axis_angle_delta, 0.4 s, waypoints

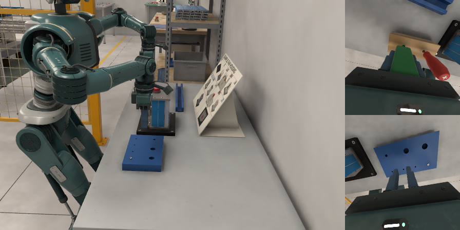R 377 -248 920, 0 0 -100, 0 -100 0, 22. L 347 278 954, 1 0 -100, 7 -100 0, 42. Base. Camera 474 -1288 1390, 0 92 -39, 100 1 4

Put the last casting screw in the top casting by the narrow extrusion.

right position: -3.8 -9.4 -7.0; rotation: -0.95 0.29 -0.08 0.1
left position: 0.0 0.0 0.1; rotation: 1.00 0.07 0.02 0.3; gripper: 3.2
base: 0.0 0.0 0.0
